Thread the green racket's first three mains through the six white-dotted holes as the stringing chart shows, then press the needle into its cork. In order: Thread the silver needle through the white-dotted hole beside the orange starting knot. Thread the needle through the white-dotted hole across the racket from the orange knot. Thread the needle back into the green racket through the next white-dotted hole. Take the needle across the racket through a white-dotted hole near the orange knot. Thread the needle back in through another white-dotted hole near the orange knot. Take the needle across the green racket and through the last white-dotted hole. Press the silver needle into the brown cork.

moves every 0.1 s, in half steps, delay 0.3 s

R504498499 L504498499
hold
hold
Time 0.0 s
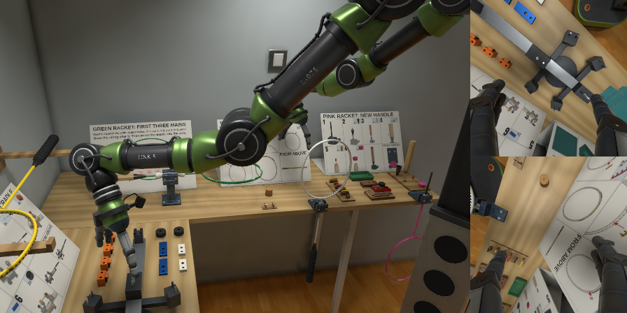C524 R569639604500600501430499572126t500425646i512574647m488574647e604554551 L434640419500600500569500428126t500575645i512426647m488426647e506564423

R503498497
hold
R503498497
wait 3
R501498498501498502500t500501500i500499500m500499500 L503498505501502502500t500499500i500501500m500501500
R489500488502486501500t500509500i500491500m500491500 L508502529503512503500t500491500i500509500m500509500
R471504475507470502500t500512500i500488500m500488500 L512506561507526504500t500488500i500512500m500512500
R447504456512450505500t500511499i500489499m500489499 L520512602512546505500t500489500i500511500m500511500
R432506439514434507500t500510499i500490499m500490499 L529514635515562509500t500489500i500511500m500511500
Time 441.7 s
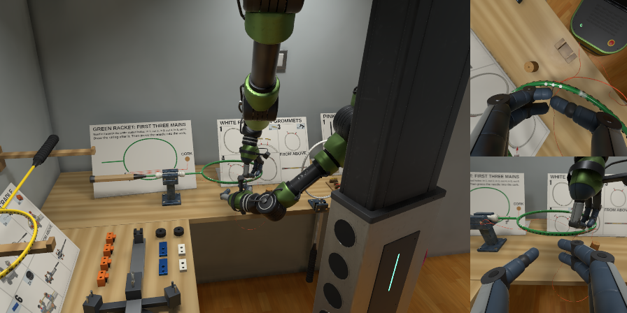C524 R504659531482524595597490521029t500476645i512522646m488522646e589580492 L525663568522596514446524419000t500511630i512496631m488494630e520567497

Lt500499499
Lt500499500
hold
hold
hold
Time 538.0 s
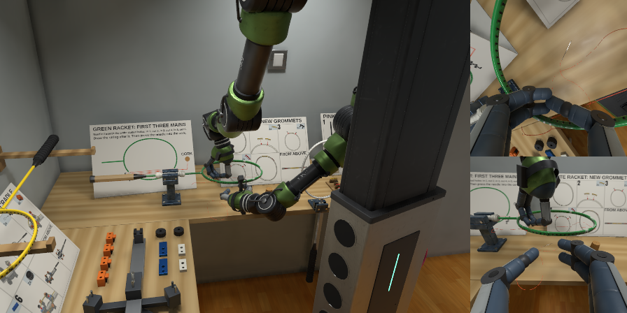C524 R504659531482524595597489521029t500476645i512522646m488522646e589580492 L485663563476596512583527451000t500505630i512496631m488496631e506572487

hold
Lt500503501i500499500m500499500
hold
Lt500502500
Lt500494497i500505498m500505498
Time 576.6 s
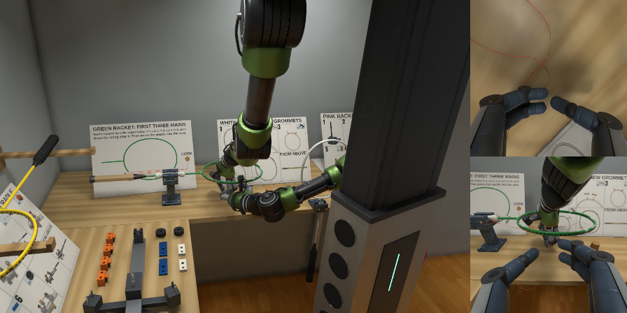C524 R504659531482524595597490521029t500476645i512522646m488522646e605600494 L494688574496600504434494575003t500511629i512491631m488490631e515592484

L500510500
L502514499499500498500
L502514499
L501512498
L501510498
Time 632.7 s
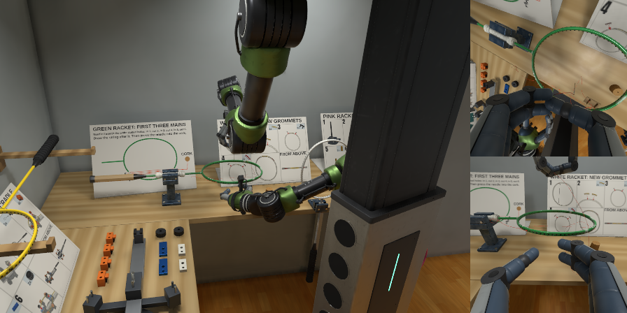C524 R504659531482524595597490521029t500476645i512522646m488522646e605600494 L496633569473594479583534545000t500504628i512497629m488497630e511589488

R513440509488512580500 L494484485507500494500
R516424512485514593500 L493482481507500494500
R519414516484514599500 L494480479509500494500
R519412518483512603500 L492478477511500493500
R521412517483512603500 L492476477510500491500
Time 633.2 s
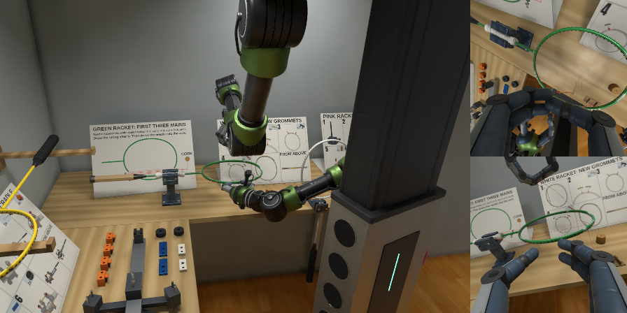C524 R505653532480524595597521515029t500476645i512522646m488522646e607601495 L495631567475595482583531546000t500504628i512497629m488497630e510590486

R519420518483512603500 L492476477510500491500
R517430518481512602500 L490478478510500491500
R515442519481510602500 L490478478510500491500
R515450517479510601500 L490480478510500491500
R514456515477508601500 L490478476510500491500
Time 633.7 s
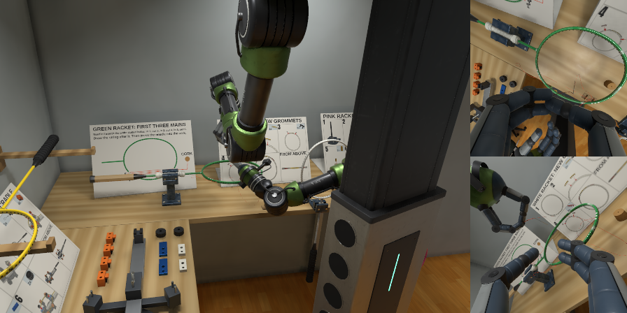C524 R509636536473521594562578501029t500476645i512522646m488522646e611601495 L494627563480597488585523548000t500504628i512497629m488497630e509593481

R514460515474508600500 L492478475510500491500
R516468514474506600500 L492480477510500491500
R516474514474506598500 L493482481509500494500
R514480513477506587500 L494484483509500494500
R511486512479504570500 L494486483
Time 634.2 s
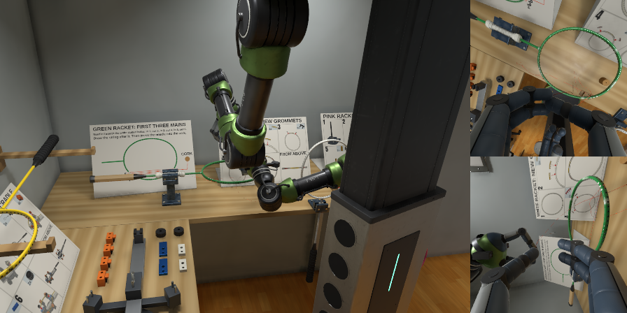C524 R512627539466516593499599483029t500476645i512522646m488522646e608601495 L491623559486599495586514549000t500504628i512497629m488497630e509595476

R508492506487504545500 L496488486
R507496502492502525500
hold
R502498499
hold
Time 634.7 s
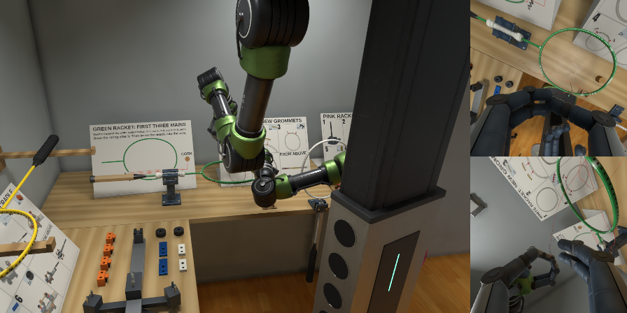C524 R514624542462511592453583471029t500476645i512522646m488522646e605600495 L490621557490599500586509550000t500504628i512497629m488497630e508596472

hold
L499498498502500499500
hold
Rt500497501i500504501m500504501
Rt500483504i500517504m500517504
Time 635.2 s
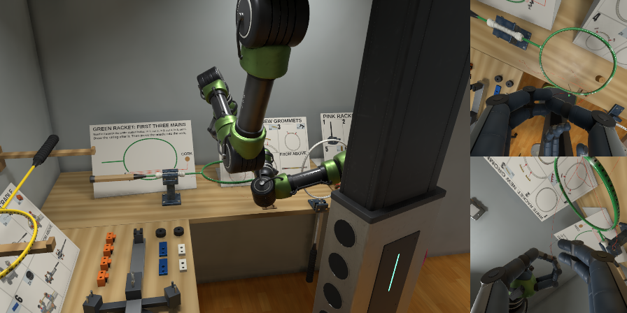C524 R514624542462511592450581470029t500476645i512522646m488522646e605600495 L490621556490599499586509550000t500504628i512497629m488497630e508596472

Rt500466504i500530504m500532504
Rt500457500i500542500m500543500
Rt500467497i500532497m500532497
Rt500480495i500523495m500521495
Ri500511497
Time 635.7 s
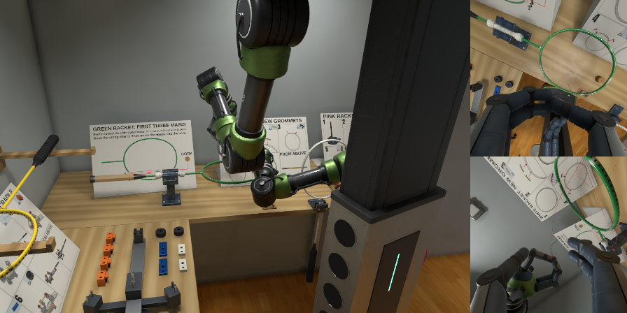C524 R514624542462511592450581470061t500460650i512538650m488538650e605600495 L490620556490599500586509550000t500504628i512497629m488497630e508596472

hold
hold
Rm500501500
hold
hold
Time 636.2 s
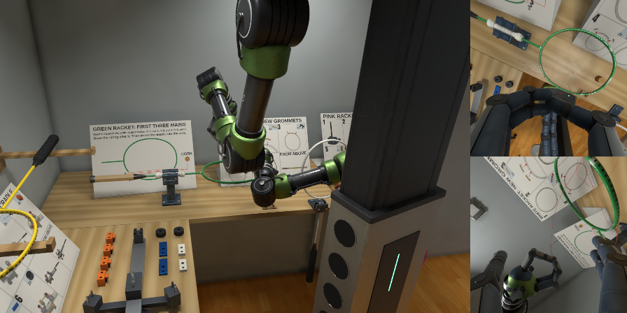C524 R514624542462511592450581470126t500425645i512574647m488573646e605600495 L490620556490599500586509550000t500504628i512497629m488497630e508596472

R501502504501498502500t500508500i500492500m500491500
R501504510501496504500t500513500i500488500m500487500
R498508517502494508500t500512500i500489500m500489500
R495510522503492510500t500511500i500489500m500489500
R494512526503492512500t500512500i500489500m500488500
R491510527503492512500t500512500i500489500m500489500
R491510527503492512500t500511500i500489500m500489500
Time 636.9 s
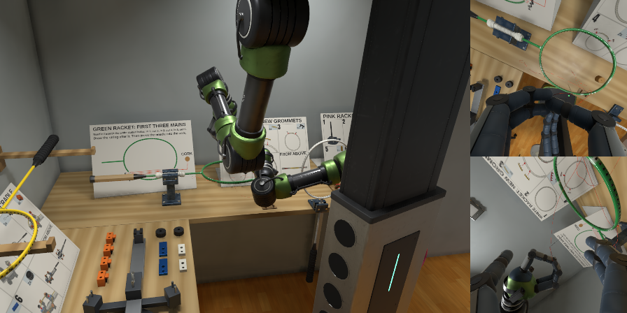C524 R514625543460510591449581469109t500437646i512563647m488562647e605600495 L490620556490599500586509550000t500504628i512497629m488497630e508596472

R491510527503492512500t500511495i500489497m500488495
R492510527503492512500t500512491i500489493m500488491
R492510527503492512500t500513485i500488487m500487485
R492512527503490512500t500512488i500488487m500489488
R494512526501490512500t500511493i500489491m500490493
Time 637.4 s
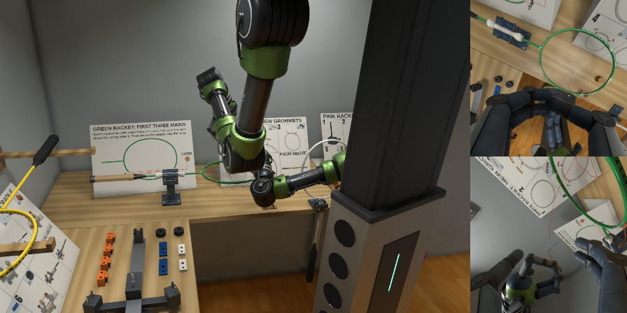C524 R512627549455505589445577468074t500454645i512546646m488545646e603600496 L490620556490599500586509550000t500504628i512497629m488497630e508596472

R495510522501492510500t500510498i500490496m500490498
R498506517500494508500t500506499i500491498m500494499
R499504511t500505500m500495500
Rt500502499i500499500m500499500
Rt500506498i500498499m500496499
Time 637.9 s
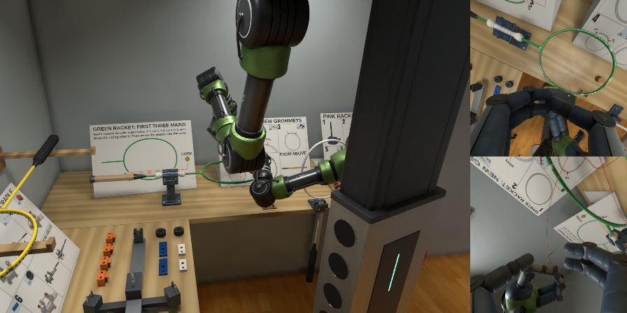C524 R510630554449500586441573466037t500473630i512528631m488526631e601600497 L490620556490599500586509550000t500504628i512497629m488497630e508596472

Rt500501500i500499500m500499500
hold
hold
hold
hold
R504498499
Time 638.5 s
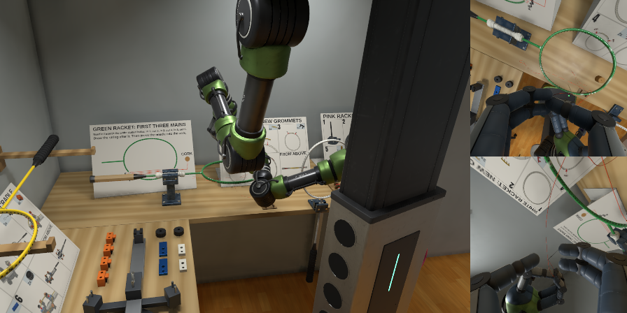C524 R510630556448499585440572465026t500479629i512522630m488521630e601600497 L490620556490599500586509550000t500504628i512497629m488497630e508596472

hold
hold
hold
hold
R497498505
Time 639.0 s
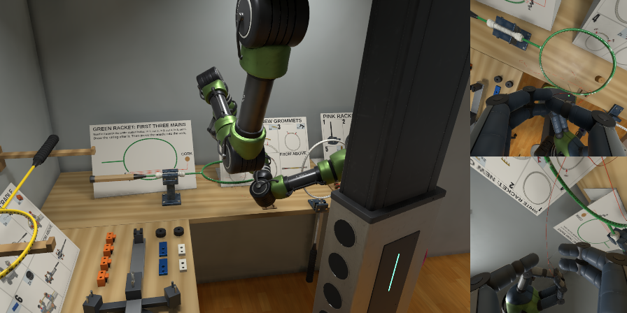C524 R510630556448499585440572465026t500478630i512522630m488521631e601600497 L490621556490599500586509550000t500504628i512497629m488497630e508596472

R492500510
R489498515
R488500518 L502500499
R489500520
R490498519
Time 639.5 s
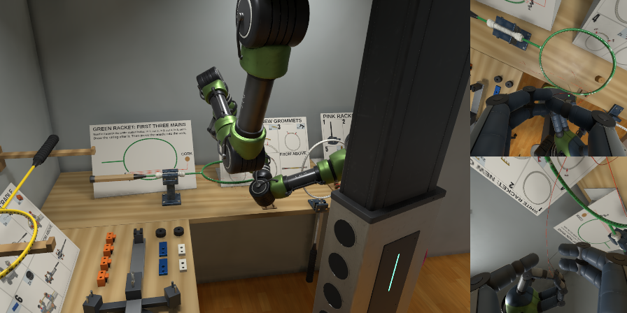C524 R509630556448498586440572465026t500478630i512522630m488521631e601600497 L490620556490599500586509550000t500504628i512497629m488497630e508596472

R493498512
hold
hold
hold
R502498499
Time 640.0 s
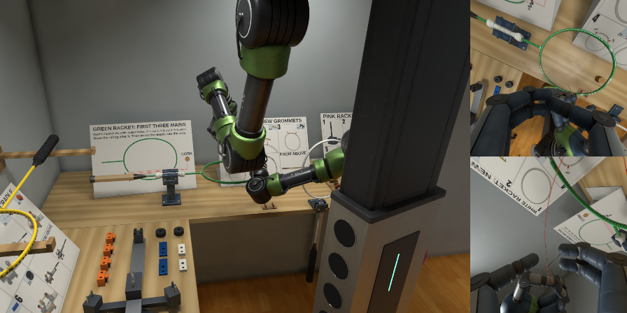C524 R507630560448498585440572465026t500478630i512522630m488521631e598599498 L490621556490599500586509550000t500504628i512497629m488497630e508596472

Rt500503500i500498500m500498500
Rt500505500i500495500m500495500
Rt500505500
Rt500505500i500495500m500495500
Rt500505500i500495500m500495500
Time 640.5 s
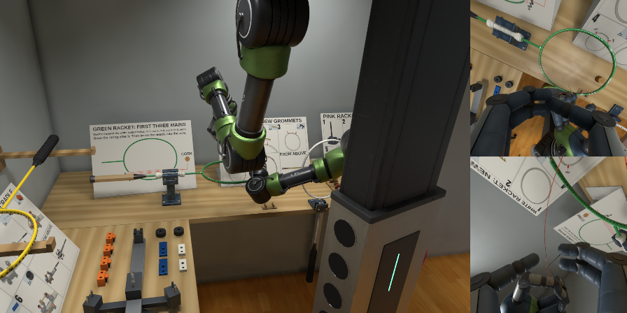C524 R507630560448499585440572465024t500479630i512521630m488520631e597599498 L490621556490599500586509550000t500504628i512497629m488497630e508596472

Rt500505500i500495500m500495500
Rt500505500i500495500m500495500
Rt500505500i500495500m500495500
Rt500505500i500495500m500495500
Rt500505500i500495500m500495500
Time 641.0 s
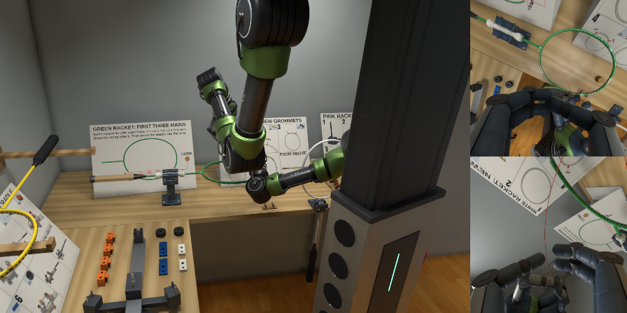C524 R507630560448499585440572465010t500487630i512514630m488513631e597599498 L490621556490599500586509550000t500504628i512497629m488497630e508596472

Ri500495500m500495500
Rt500501500i500499500m500499500
Rt500503498i500498499m500498499
Rt500505497i500497498m500497498
hold
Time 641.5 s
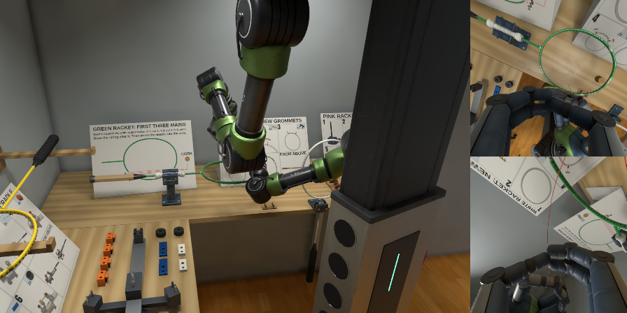C524 R507630560448499585440572465000t500494630i512506630m488506631e597599498 L490621556490599500586509550000t500504628i512497629m488497630e508596472

Ri500498499
hold
hold
hold
hold
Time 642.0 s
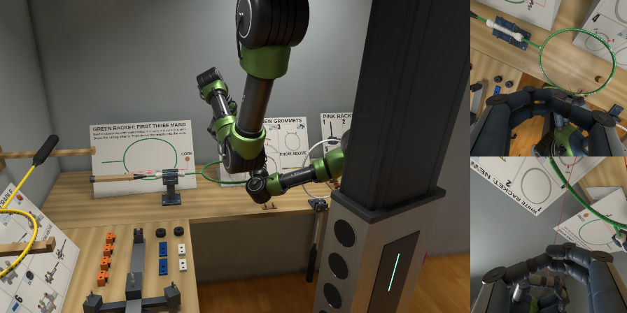C524 R507630560448499585440572465000t500496628i512505630m488505630e597599498 L490621556490599500586509550000t500504628i512497629m488497630e508596472

hold
hold
hold
hold
hold
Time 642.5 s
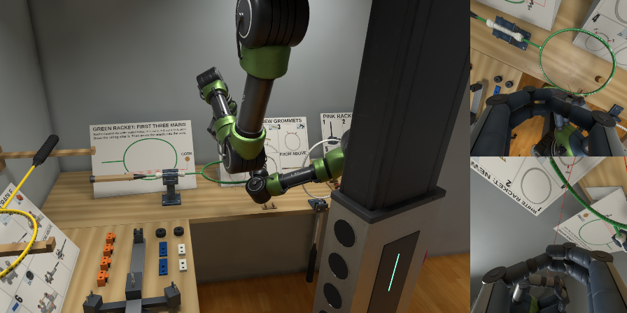C524 R507630560448499585440572465000t500496628i512505630m488505630e597599498 L490621556490599500586509550000t500504628i512497629m488497630e508596472

hold
hold
hold
hold
Rt500498500i500502500m500501500
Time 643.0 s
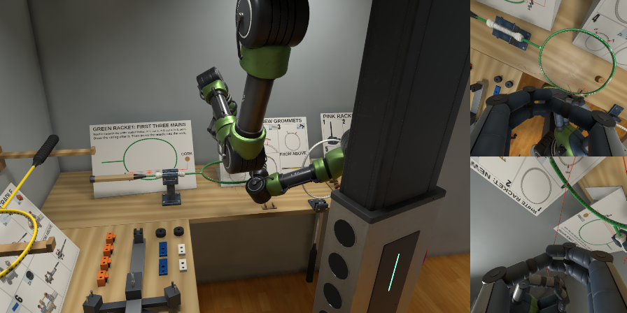C524 R507630560448499585440572465000t500496628i512505630m488505630e597599498 L490621556490599500586509550000t500504628i512497629m488497630e508596472

Rt500490501i500508501m500508501
Rt500486501i500513501m500512500
Rt500487501m500512500
hold
hold
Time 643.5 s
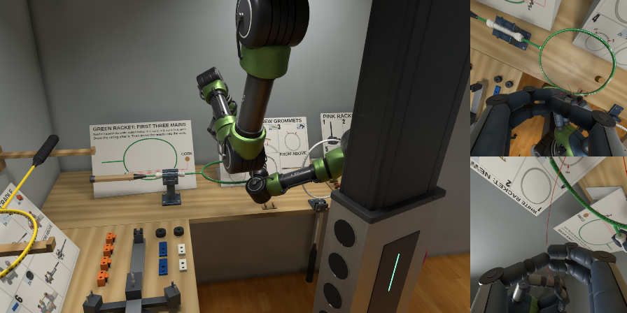C524 R507630560448499585440572465001t500491629i512509630m488509630e597599498 L490621556490599500586509550000t500504628i512497629m488497630e508596472

hold
hold
hold
hold
R501498502
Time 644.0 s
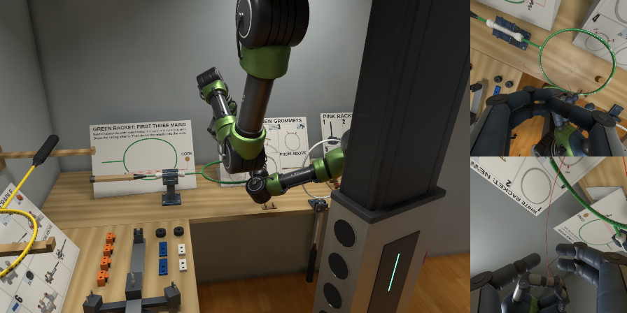C524 R507630560448499585440572465021t500480630i512518631m488518630e597599498 L490621556490599500586509550000t500504628i512497629m488497630e508596472

R500496506
R500496506
hold
hold
hold
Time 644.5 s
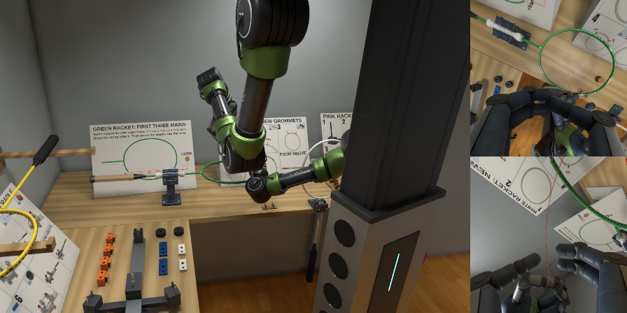C524 R506630561448499586440572465021t500480630i512518631m488519630e597599498 L490621556490599500586509550000t500504628i512497629m488497630e508596472

hold
hold
hold
hold
hold
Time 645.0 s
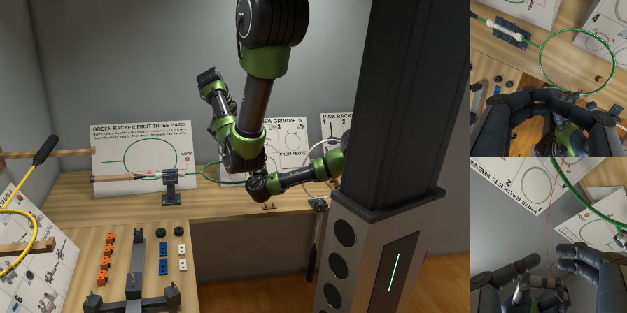C524 R506630561448499585440572465021t500480630i512518631m488519630e597599498 L490621556490599500586509550000t500504628i512497629m488497630e508596472

hold
hold
hold
hold
hold
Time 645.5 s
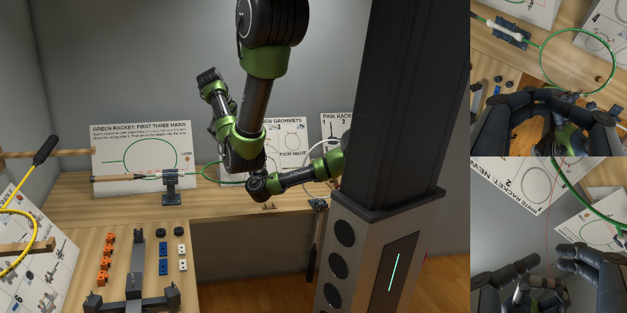C524 R506630561448499585440572465021t500480630i512518631m488519630e597599498 L490621556490599500586509550000t500504628i512497629m488497630e508596472

hold
hold
hold
hold
Rt500505500i500495500m500495500
hold
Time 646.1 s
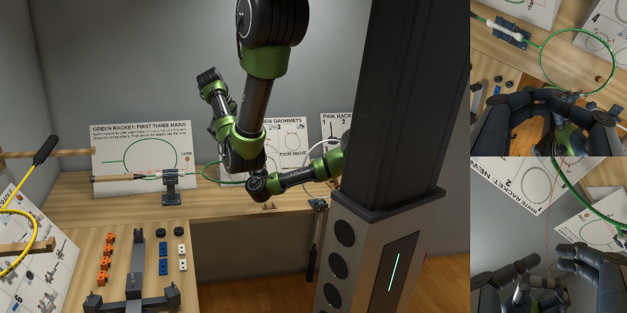C524 R506630561448499585440572465021t500480630i512518631m488519630e597599498 L490621556490599500586509550000t500504628i512497629m488497630e508596472

Rt500505500i500495500m500495500
Rt500505500i500495500m500495500
Rt500505500i500495500m500495500
Rt500505500i500495500m500495500
Rt500505500i500495500m500495500
Rt500505500i500495500m500495500
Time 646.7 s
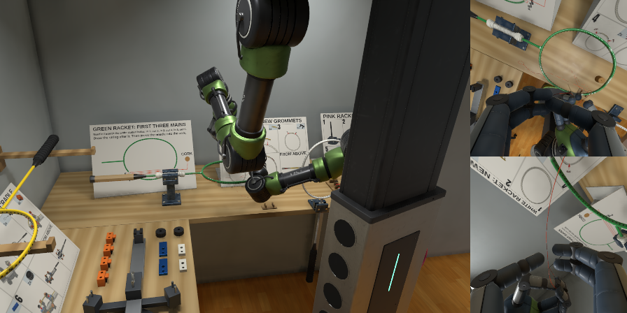C524 R506630561448499585440572465009t500486630i512513631m488513630e597599498 L490621556490599500586509550000t500504628i512497629m488497630e508596472

Rt500501500i500499500m500499500
Rt500503498i500498499m500498499
Rt500505497i500496498m500497498
Rt500506497m500496498
Ri500496498
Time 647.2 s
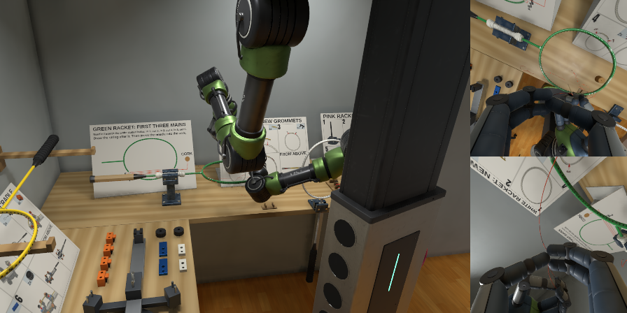C524 R506630561448499585440572465000t500493630i512506631m488506631e597599498 L490621556490599500586509550000t500504628i512497629m488497630e508596472

Rm500497499
Rm500497499
hold
hold
hold
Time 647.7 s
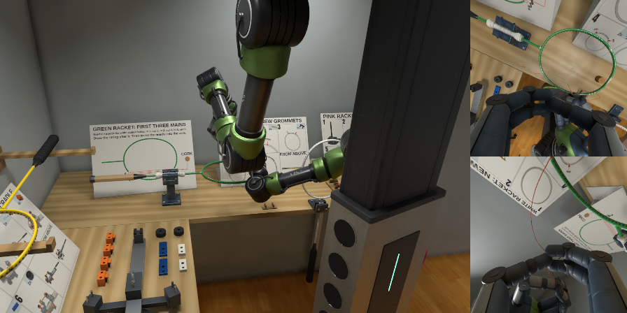C524 R506630561448499585440572465000t500496628i512504630m488505630e597599498 L490621556490599500586509550000t500504628i512497629m488497630e508596472

hold
hold
hold
hold
hold
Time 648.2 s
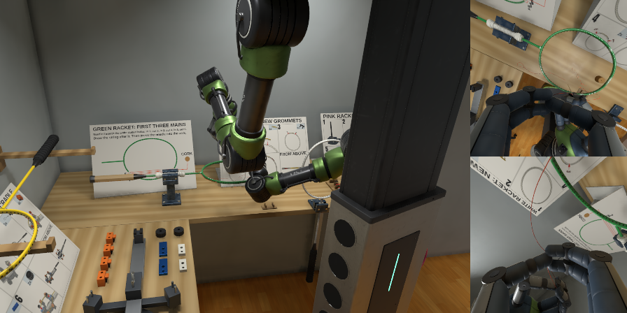C524 R506630561448499585440572465000t500496628i512504630m488505630e597599498 L490621556490599500586509550000t500504628i512497629m488497630e508596472

hold
hold
hold
hold
hold
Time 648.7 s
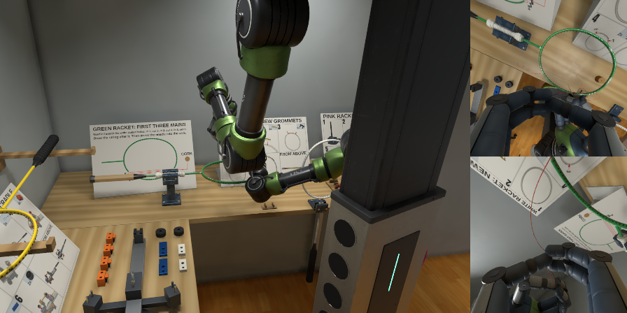C524 R506630561448499585440572465000t500496628i512504630m488505630e597599498 L490621556490599500586509550000t500504628i512497629m488497630e508596472

hold
R502500499507502488500
R502500499512502474500
R502500501517504462500
R502498499518504458500
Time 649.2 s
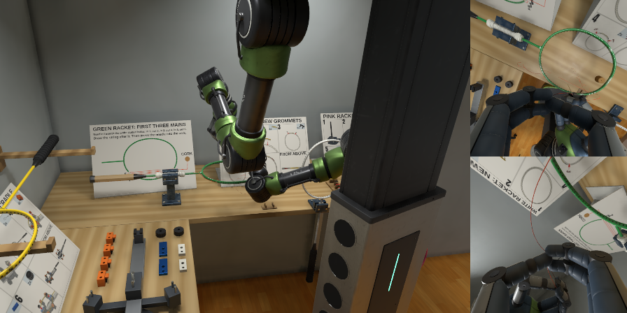C524 R506630561448499585440572465000t500496628i512504630m488505630e597599498 L490621556490599500586509550000t500504628i512497629m488497630e508596472

R502498499519504456500
R499498498518502456500
R499498498518502456500
R501498498518504456500
R502498499520504458500
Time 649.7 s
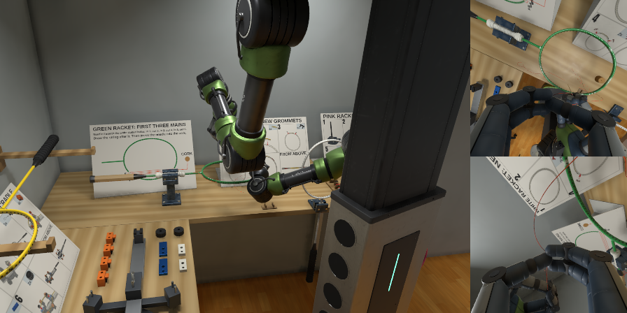C524 R506630562450502587457586474000t500496628i512504630m488505630e598599498 L490621556490599500586509550000t500504628i512497629m488497630e508596472

R502500499520504458500
R502500499519502456500
R502500499519502456500
R502500499518502456500
R502500499518504456500
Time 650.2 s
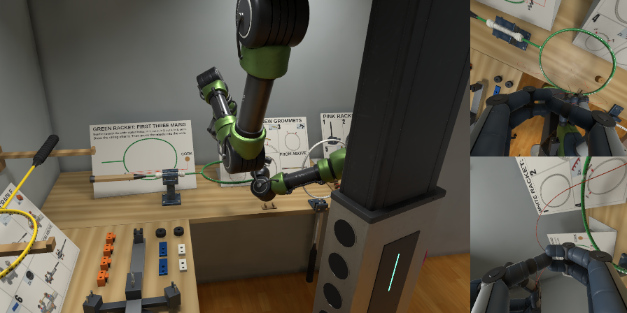C524 R506630562453505588484598486000t500496628i512504630m488505630e601600498 L490621556490599500586509550000t500504628i512497629m488497630e508596472

R501500498518504456500
R501498498518504458500
R501498498515502469500
hold
hold
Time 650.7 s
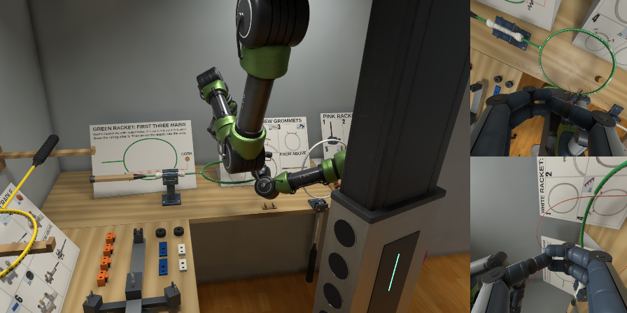C524 R506630562457508590511599497000t500496628i512504630m488505630e605600498 L490621556490599500586509550000t500504628i512497629m488497630e508596472

hold
hold
hold
hold
hold
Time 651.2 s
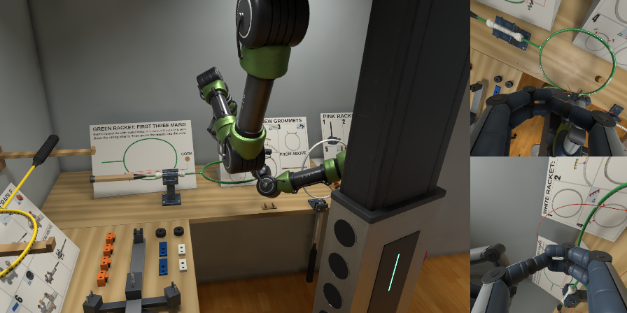C524 R506630562459508591527596504000t500496628i512504630m488505630e606601498 L490621556490599500586509550000t500504628i512497629m488497630e508596472

hold
hold
hold
hold
hold
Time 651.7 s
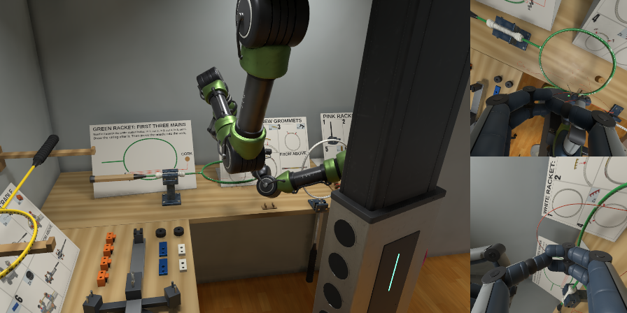C524 R506630562459508591527596504000t500496628i512504630m488505630e606601498 L490621556490599500586509550000t500504628i512497629m488497630e508596472

hold
hold
hold
hold
hold
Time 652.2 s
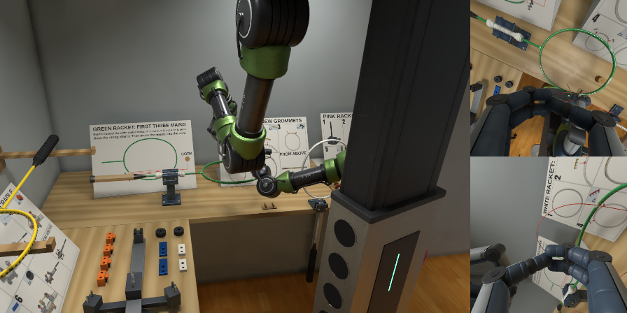C524 R506630562459508591527596504000t500496628i512504630m488505630e606601498 L490621556490599500586509550000t500504628i512497629m488497630e508596472

hold
hold
hold
hold
hold
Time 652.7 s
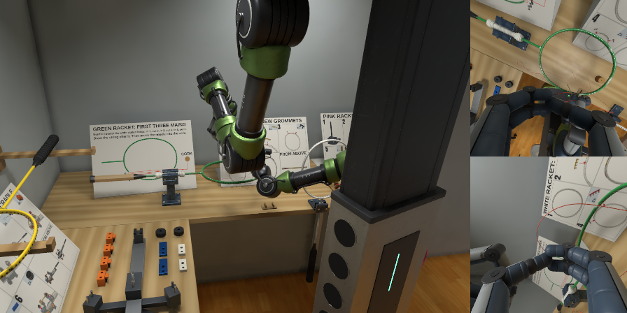C524 R506630562459508591527596504000t500496628i512504630m488505630e606601498 L490621556490599500586509550000t500504628i512497629m488497630e508596472

hold
hold
hold
hold
hold
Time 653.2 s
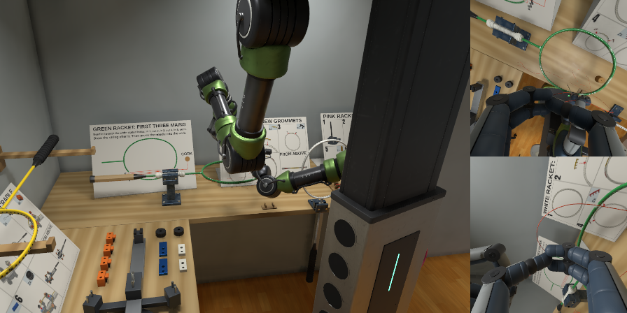C524 R506630562459508591527596504000t500496628i512504630m488505630e606601498 L490621556490599500586509550000t500504628i512497629m488497630e508596472

hold
hold
hold
hold
hold
